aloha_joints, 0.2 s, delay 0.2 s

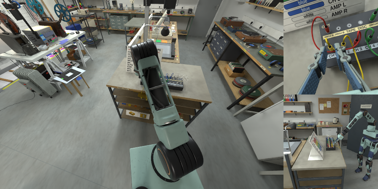R joints -12 55 -11 83 -54 12 80, 770 -19 966, 60 -23 -77, -36 -93 0, 21. Torso joints 461. Base. Camera -3 123 1594, 64 -10 -76, -16 -99 0
[-0.211, 0.962, -0.197, 1.451, -0.944, 0.201, 1.398, 0.16, 0.461, 0.000, 0.000, 0.000]

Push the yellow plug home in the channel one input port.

[-0.184, 1.026, -0.179, 1.376, -0.935, 0.206, 1.377, 0.16, 0.461, 0.000, 0.000, 0.000]
